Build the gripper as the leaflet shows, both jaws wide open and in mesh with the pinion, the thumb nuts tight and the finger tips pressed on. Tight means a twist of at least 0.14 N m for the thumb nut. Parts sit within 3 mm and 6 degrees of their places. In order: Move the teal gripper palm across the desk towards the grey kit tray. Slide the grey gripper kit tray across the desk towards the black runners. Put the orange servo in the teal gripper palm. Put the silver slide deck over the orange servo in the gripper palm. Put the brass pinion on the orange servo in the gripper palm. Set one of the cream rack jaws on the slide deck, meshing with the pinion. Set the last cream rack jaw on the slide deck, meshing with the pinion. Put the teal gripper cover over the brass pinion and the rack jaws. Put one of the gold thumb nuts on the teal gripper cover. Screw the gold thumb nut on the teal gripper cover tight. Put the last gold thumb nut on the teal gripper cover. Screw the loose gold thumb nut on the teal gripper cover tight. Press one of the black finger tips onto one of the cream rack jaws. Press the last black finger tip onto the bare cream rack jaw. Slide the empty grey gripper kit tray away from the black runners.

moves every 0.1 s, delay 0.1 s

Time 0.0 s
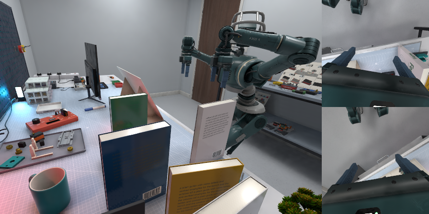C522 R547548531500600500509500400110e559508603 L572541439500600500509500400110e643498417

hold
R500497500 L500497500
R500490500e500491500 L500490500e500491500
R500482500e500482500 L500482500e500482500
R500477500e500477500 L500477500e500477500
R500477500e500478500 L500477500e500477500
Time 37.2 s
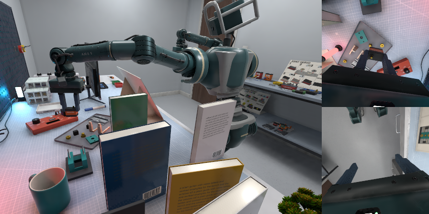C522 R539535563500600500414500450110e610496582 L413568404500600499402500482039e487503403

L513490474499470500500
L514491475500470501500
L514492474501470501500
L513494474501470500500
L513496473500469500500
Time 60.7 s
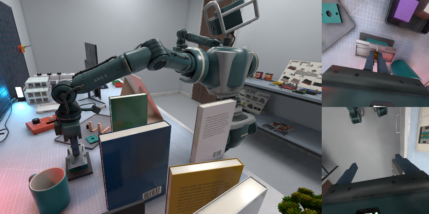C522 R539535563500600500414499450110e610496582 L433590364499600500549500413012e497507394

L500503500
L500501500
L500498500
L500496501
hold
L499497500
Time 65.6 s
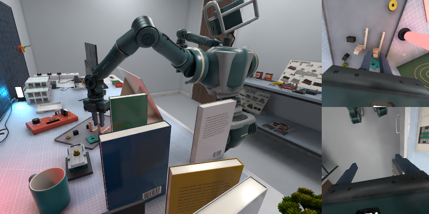C522 R539535563500600500414500450110e610496582 L433595420500600500596500471024e488489409

L499507499
hold
L500500500
hold
L500500500500499500477
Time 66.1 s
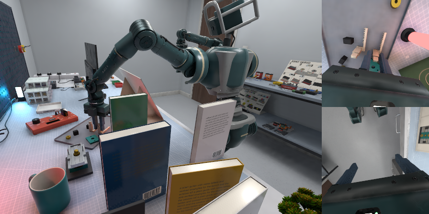C522 R539535563500600500414500450110e610496582 L433599420500600500596500471024e486491409

hold
hold
hold
L500499500
L500490499
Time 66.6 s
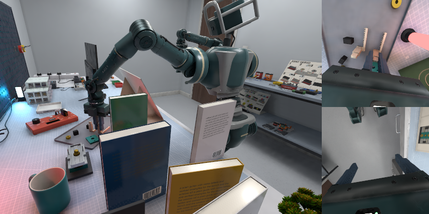C522 R539535563500600500414500450110e610496582 L433599420500600500596500472015e486491409

L499480497
L495470488500496500500
L492465477500491500500
L489466468501487500500
L488470462501485499500
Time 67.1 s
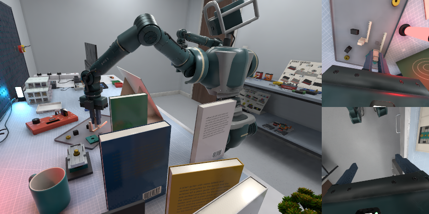C522 R539535563500600500414500450110e610496582 L431587415500600500598500478015e491486408

L490475458500485499500e504499497
L493478455500485500500e503500497
L496480451499485500500e503504494
L498483450499485500500e504512488
L503488449500485500500e505513487
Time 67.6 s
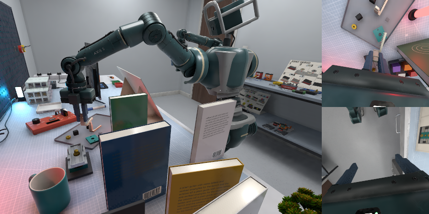C522 R539535563500600500414500450110e610496582 L427573392500600501600499506015e494486405

L508491449500485500500e506515486
L513495450499485500500e509516484
L517501452499485500500
L518508455499485500500
L517514461499486500500e506519488
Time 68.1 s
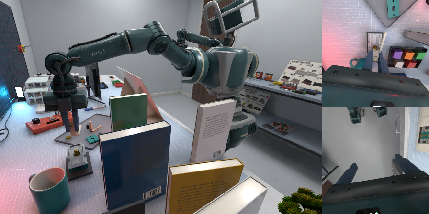C522 R539535563500600500414500450110e610496582 L433570365500600501594500534015e498494397

L511519476499490500500e504518490
L505519490499494500500
L501512498
hold
hold
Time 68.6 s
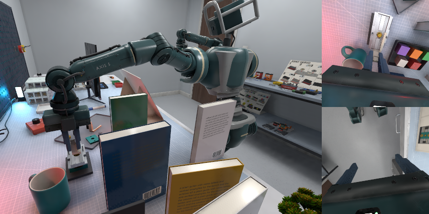C522 R539535563500600500414500450110e610496582 L439578354500600500587500549015e500502393

hold
hold
L500506500
L501512500
L501515501
L501513500
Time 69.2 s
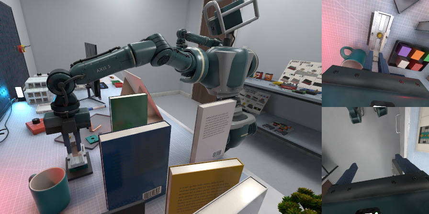C522 R539535563500600500414500450110e610496582 L439580354500600500587500548015e500503393

L500507500
hold
hold
hold
hold
L500500500500499500500
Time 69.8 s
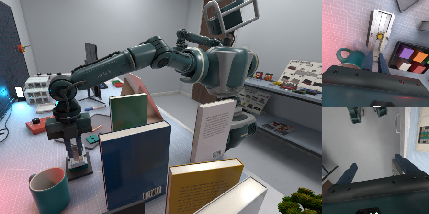C522 R539535563500600500414500450110e610496582 L439584354500600500587500548015e500504392

hold
L501502500
L501505500
L500506500
L499506500
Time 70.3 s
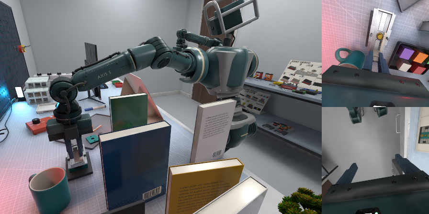C522 R539535563500600500414500450110e610496582 L440585354500600500587500549015e500505392

L499508500
L499510500
L499510501
hold
hold
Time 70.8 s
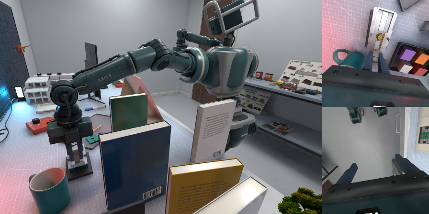C522 R539535563500600500414500450110e610496582 L440587354500600500587500549015e500506392

hold
hold
L499503501501500500516
hold
hold
hold
